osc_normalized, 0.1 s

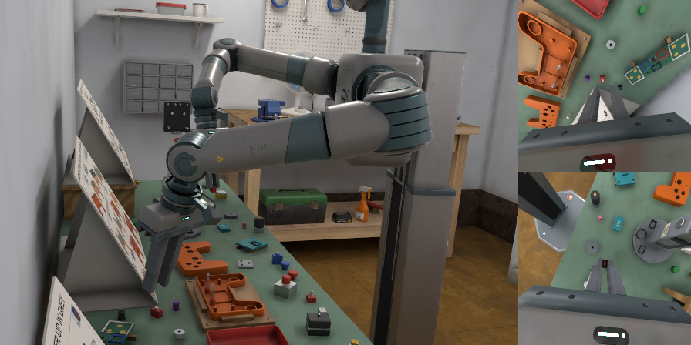R 478 -78 97, -14 25 -96, 89 46 -1, 12. L 575 560 72, 23 -19 -95, 63 77 0, 24. Base. Camera 478 1505 503, -8 -97 -22, -100 7 6

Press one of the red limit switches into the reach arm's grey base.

[0.095, 0.114, -0.010, 0.000, -0.001, -0.065, 1.00, 0.000, 0.000, 0.000, 0.000, 0.000, 0.000, 0.62, 0.000, 0.000, 0.000]
